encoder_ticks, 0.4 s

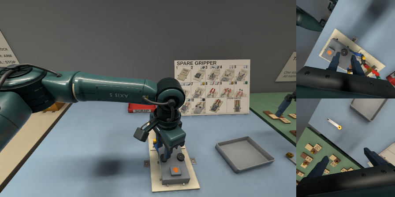R joints 89 77 -75 68 -96 103 -155, 425 -598 132, 0 0 -100, 57 82 0, 110. L joints 100 5 -94 100 -80 85 -152, 350 -67 95, -1 0 -100, 92 39 -1, 34. Torso joints 296. Base. Camera 118 -5 444, 84 -5 -54, -6 -100 0
3059,2923,1198,2817,958,3218,285,110,3185,2099,982,3183,1137,3019,315,34,296,0,0,2048

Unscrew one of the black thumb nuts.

3059,2923,1199,2816,958,3218,285,110,3182,2097,981,3184,1133,3015,317,34,296,0,0,2048
